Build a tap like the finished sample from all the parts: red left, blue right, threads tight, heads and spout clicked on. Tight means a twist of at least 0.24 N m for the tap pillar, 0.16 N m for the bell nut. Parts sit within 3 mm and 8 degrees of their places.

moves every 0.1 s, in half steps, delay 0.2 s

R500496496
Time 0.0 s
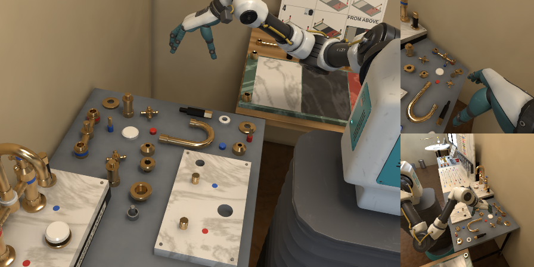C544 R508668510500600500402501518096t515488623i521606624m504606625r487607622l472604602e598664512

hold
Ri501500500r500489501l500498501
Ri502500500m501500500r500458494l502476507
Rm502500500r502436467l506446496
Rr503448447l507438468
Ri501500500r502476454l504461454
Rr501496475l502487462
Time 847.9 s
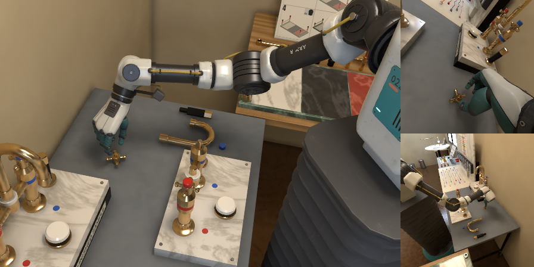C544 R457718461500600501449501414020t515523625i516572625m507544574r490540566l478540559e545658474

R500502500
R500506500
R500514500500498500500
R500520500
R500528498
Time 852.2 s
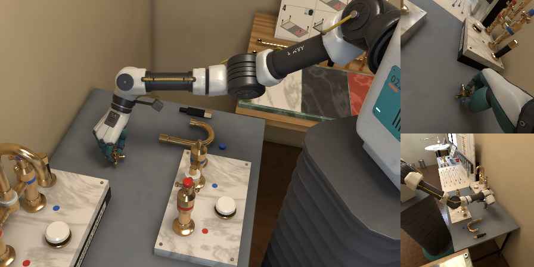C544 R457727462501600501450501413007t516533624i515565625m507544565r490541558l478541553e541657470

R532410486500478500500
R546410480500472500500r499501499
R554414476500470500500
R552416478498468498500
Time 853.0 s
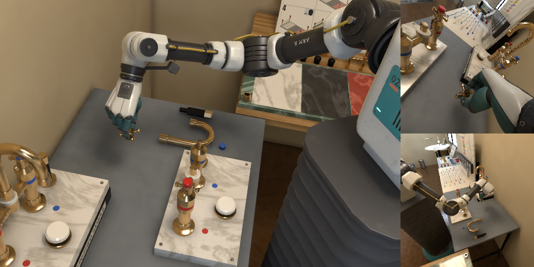C544 R469696457500600501477501403007t515532624i515565625m507545563r490542556l478542551e551652487

R556456476500464500500
R556468476498464498500
R556474474498464498500
R556476472500464498500
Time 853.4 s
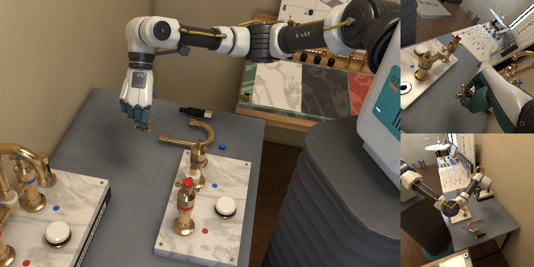C544 R479685453499600501500501400007t515532624i515565625m507545563r490542556l478542551e553647494

R556474472500464500500
R558474474500464500500
R562478476500464498500
R568488476500466498500
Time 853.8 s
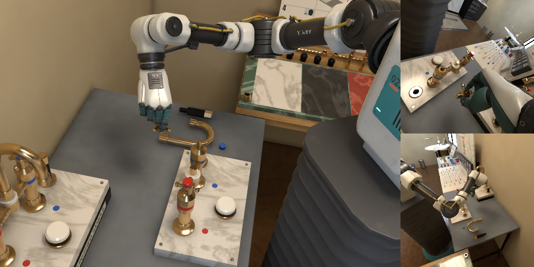C544 R490680448499600501525501403007t515532624i515565625m507545563r490542556l478542551e554645497

R574496478500466498500
R572500482500468500500
R564500484500472500500
R550498486498480498500
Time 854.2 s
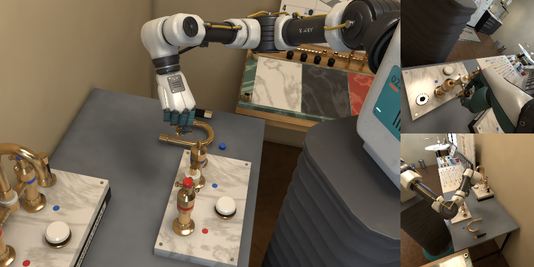C544 R503678443499600501547501412007t515532624i515565625m507545563r490542556l478542551e557643500

R532498490498488498500
R514498494500494498500t500518494r500501500
hold
hold
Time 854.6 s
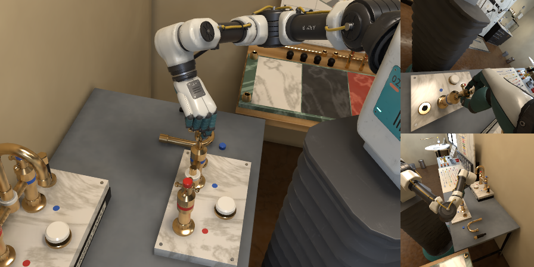C544 R513679441500600500560500420007t515532624i515565625m507545563r490542556l478542551e560641503

hold
hold
hold
hold
hold
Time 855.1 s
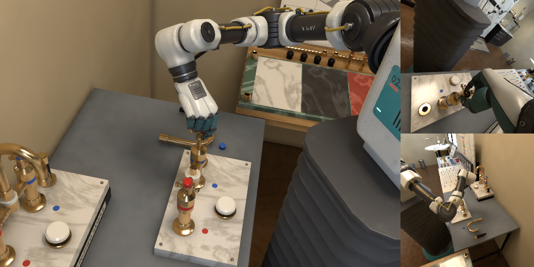C544 R514679441500600501561500421007t514533624i515565625m507545563r490543556l478542551e559641502

hold
R500498496
R500500496
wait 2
R500496498
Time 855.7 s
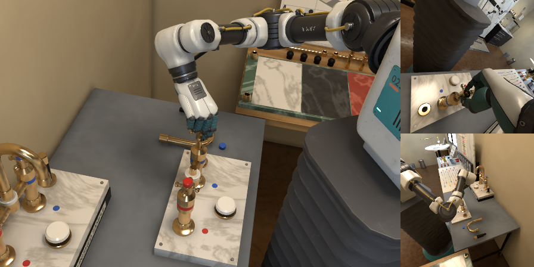C544 R514679441500600500561500421007t514533624i515565625m507545563r490543556l478542551e559642502

hold
R500498498
R500500498
R500504500
R500506502
R500506502
R500504500
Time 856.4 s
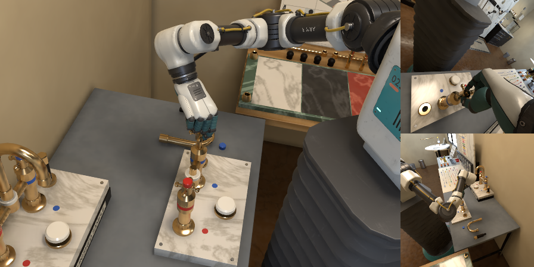C544 R514680441500600501561500421007t514533624i515565625m507545563r490543556l478542551e560643502

R500502498
hold
hold
hold
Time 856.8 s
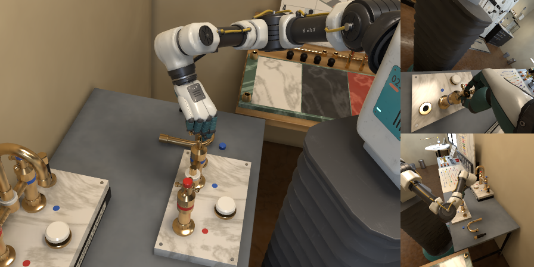C544 R513681442500600500561500421007t514533624i515565625m507545563r490543556l478542551e560643502

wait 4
Rt502518494
R502498498
hold
R502500498
R500502496
hold
R500502496
hold
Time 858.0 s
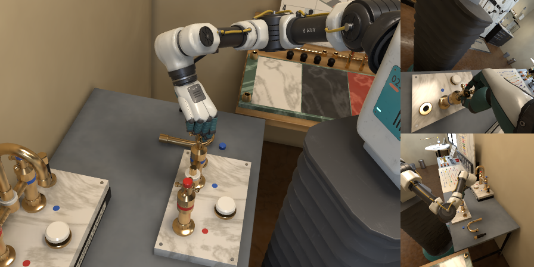C544 R514682442500600501561500421007t514533624i515565625m507545563r490543556l478542551e560644501

R500502498
R500502498
hold
hold
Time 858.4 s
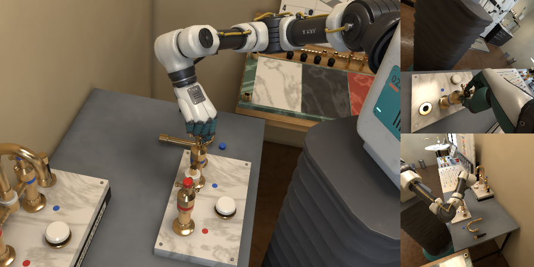C544 R514683441500600501561500421007t514533624i515565625m507545563r490543556l478542551e561645501

hold
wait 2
R502500498t504526490i505474489
R502502498t504528489i505472488
R502506498i504471487
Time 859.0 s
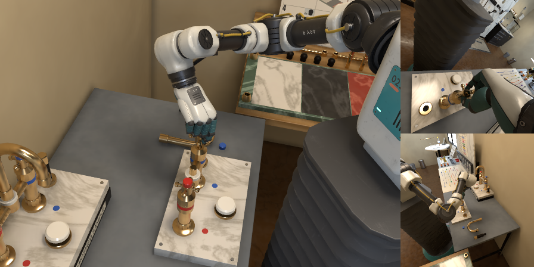C544 R514683441500600501561500421007t514533624i515565625m507545563r490543556l478542551e561645501

R502506496i502471487
R502506496t506528488
R500506498
R500506498
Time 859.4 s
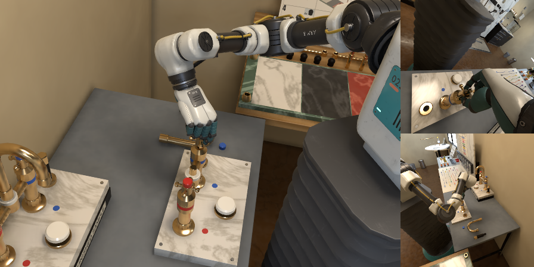C544 R514685441500600501561500421006t513533624i519564625m507545563r490543556l478542551e561646500

R502504498
R502502498
R502500498
hold
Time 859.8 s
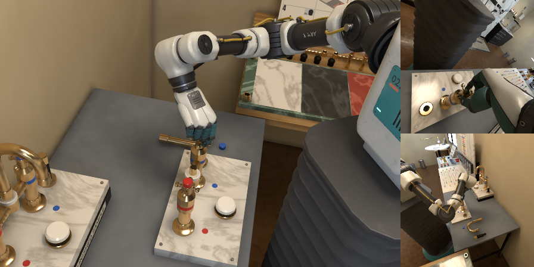C544 R514686441500600500561500421007t517533624i515564625m507545563r490543556l478542551e562647499

hold
hold
hold
R502500498t501529488
R502502498
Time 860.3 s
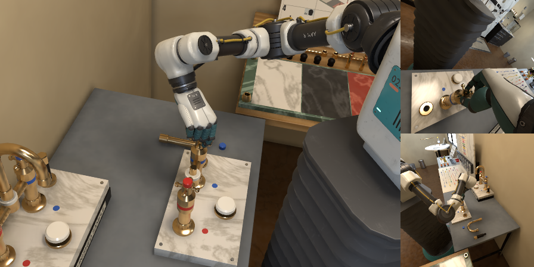C544 R514687441500600501561500421007t517533624i515564625m507545563r490543556l478542551e562648499

hold
hold
R500502498
hold
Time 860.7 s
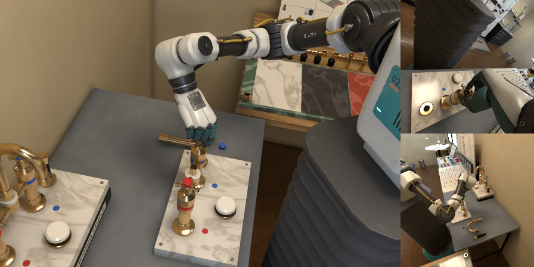C544 R514687441500600501561500421007t515533624i515564625m507545563r490543556l478542551e562648499

R502502498
hold
hold
R502504498
hold
R502504498
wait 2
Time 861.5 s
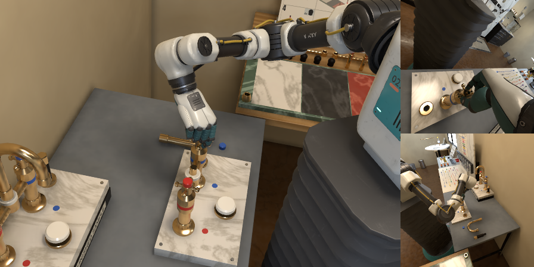C544 R514687441500600501561500421007t515533624i515564625m507545563r490543556l478542551e562648499

R502506498
R502508498
hold
hold
R502502498
R502496498
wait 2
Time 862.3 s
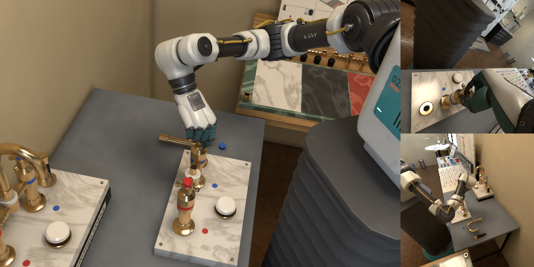C544 R514687441500600500561500421007t515533624i515564624m507545563r490543556l478542551e562648499

R502494498
R502492498
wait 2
R500492498
R500490498
R500490498
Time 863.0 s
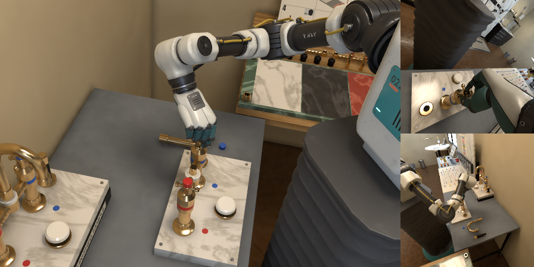C544 R514687441500600500561500421007t515533624i515564624m507545563r490543556l478542551e562648499

hold
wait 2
R500496498
R500500498
R502502498
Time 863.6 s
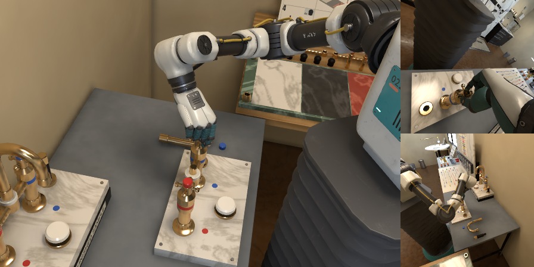C544 R514686441500600501561500421007t515533624i515564625m507545563r490543556l478542551e562648499

R502502498
R502502496
R502504496
R502504498
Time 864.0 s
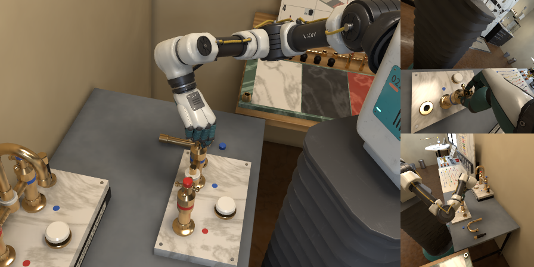C544 R513687441500600500561500421007t515532624i515564624m507545563r490543556l478542551e562648499

hold
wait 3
R502500498
R502498498
hold
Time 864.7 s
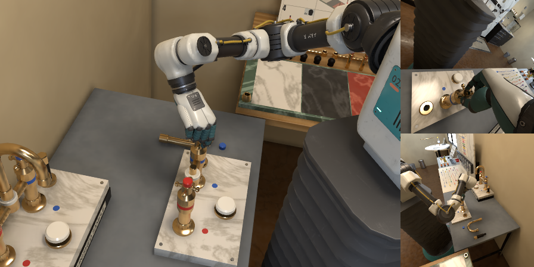C544 R513687441500600500561500421007t515532624i515563624m507545563r490543556l478542551e562649499

R502498496
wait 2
Rt501515495i503485495
Rt500501500i500499500
Rt500498500i500502500
Rt500497500i500504500
Rt500490499i500509500m500499503r500499502l500499501
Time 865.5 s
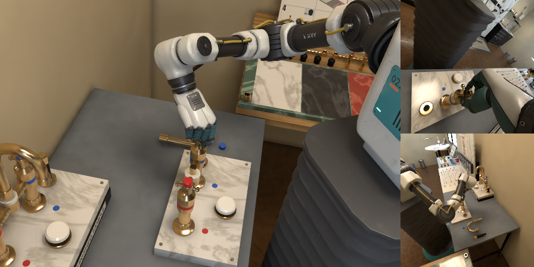C544 R514687441500600501561500421008t515531624i516564625m507545563r490543556l478542551e562648499

Rt500490499i500509500m500499507r500498504l501497503
Rt500492500i500504501m500498507r500499503l500499504
Rt500498500m499499507r500499506l500499503
Rm499500505l501499506
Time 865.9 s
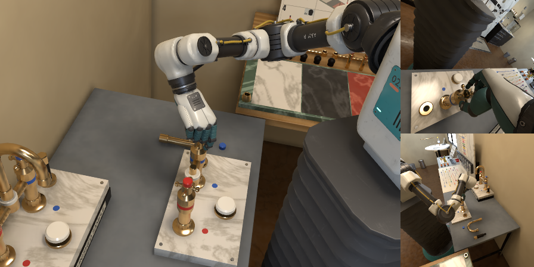C544 R514687441500600500561500421022t515521624i515573625m507544567r490541559l478540553e562649499

Rt500502500r500499505
R500496498
R500492498m500500501r500500502
R500486498
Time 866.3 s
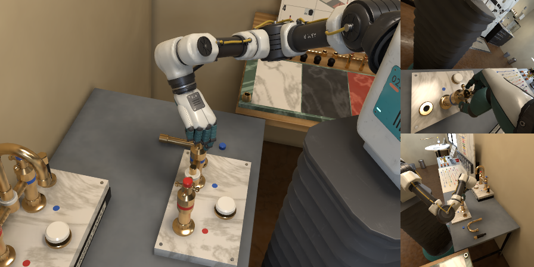C544 R514687441500600500561500421022t515521624i515572626m506543573r490541564l479539558e562649499

R500480498r500500501
R500474498
R500470498
R502468498
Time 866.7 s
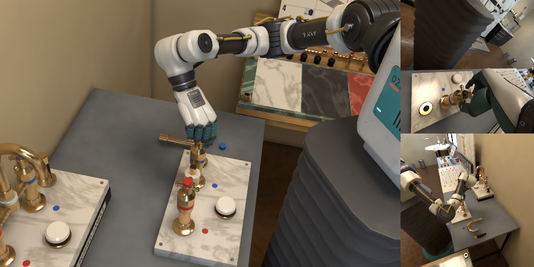C544 R514685441500600500561500421021t515521624i515572626m506543574r490540566l479539559e562647500

R502470498
R502476496
R502482496
hold
